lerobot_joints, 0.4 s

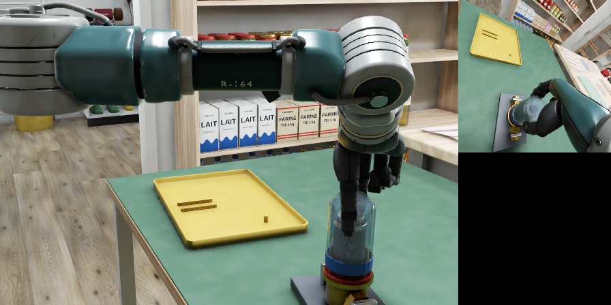R joints 53 93 -55 54 128 -80 -77, 379 -654 145, 0 0 -100, 82 58 0, 52, tips 16 10 124, 24 77 126, 6 78 126, -10 40 66, -22 39 60. Torso joints 630. Base. Camera -123 -1050 411, 59 75 -29, 79 -62 0
{"j1.pos": 53.4, "j2.pos": 93.3, "j3.pos": -54.8, "j4.pos": 53.9, "j5.pos": 128.4, "j6.pos": -80.4, "j7.pos": -77.4, "grip.pos": 55, "thumb_x.pos": 15.6, "thumb_y.pos": 10.0, "thumb_z.pos": 124.4, "index_x.pos": 24.2, "index_y.pos": 77.1, "index_z.pos": 126.0, "middle_x.pos": 6.3, "middle_y.pos": 77.9, "middle_z.pos": 125.5, "ring_x.pos": -9.9, "ring_y.pos": 39.7, "ring_z.pos": 66.0, "little_x.pos": -21.5, "little_y.pos": 39.0, "little_z.pos": 59.6, "t1.pos": 630.3, "forward.pos": 0.0, "left.pos": 0.0, "turn_left.pos": 0.0}

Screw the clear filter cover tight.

{"j1.pos": 48.4, "j2.pos": 103.8, "j3.pos": -60.7, "j4.pos": 70.3, "j5.pos": 131.2, "j6.pos": -56.9, "j7.pos": -53.3, "grip.pos": 37, "thumb_x.pos": 16.7, "thumb_y.pos": 30.8, "thumb_z.pos": 122.4, "index_x.pos": 23.2, "index_y.pos": 67.9, "index_z.pos": 123.9, "middle_x.pos": 6.3, "middle_y.pos": 68.5, "middle_z.pos": 123.5, "ring_x.pos": -9.8, "ring_y.pos": 40.0, "ring_z.pos": 60.9, "little_x.pos": -20.0, "little_y.pos": 39.0, "little_z.pos": 55.3, "t1.pos": 630.2, "forward.pos": 0.0, "left.pos": 0.0, "turn_left.pos": 0.0}
